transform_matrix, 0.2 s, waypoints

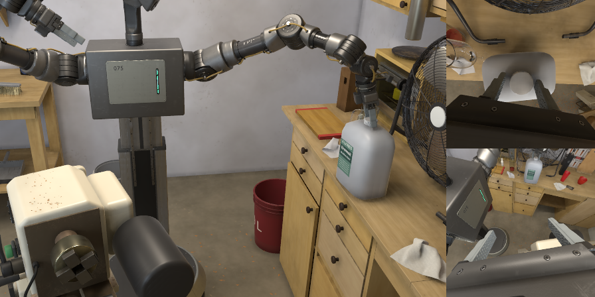R 379 -169 570, -5 76 -65, 91 31 28, 110. L 419 814 274, 4 27 -96, 99 -17 0, 60. Camera 1890 28 946, -88 15 -45, 16 99 2
right matrix: -0.414 0.909 -0.054 0.379 0.575 0.307 0.758 -0.169 0.706 0.283 -0.650 0.570; gripper: 0.110
left matrix: 0.162 0.986 0.044 0.419 0.949 -0.167 0.268 0.814 0.272 -0.002 -0.962 0.274; gripper: 0.060

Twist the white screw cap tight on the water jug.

right matrix: -0.414 0.909 -0.055 0.380 0.575 0.307 0.758 -0.169 0.706 0.282 -0.649 0.570
left matrix: 0.072 0.997 0.007 0.420 0.989 -0.072 0.131 0.814 0.131 -0.003 -0.991 0.274
